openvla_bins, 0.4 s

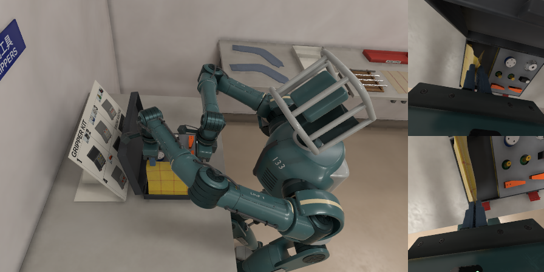R -27 95 1055, -26 68 69, -3 -72 69, 2. L -183 90 1038, -9 70 71, -3 -72 70, 7. Base. Camera 999, 9 -70 -71

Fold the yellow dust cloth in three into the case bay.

128 127 146 128 128 128 0 128 127 145 128 128 128 13 128 128 128
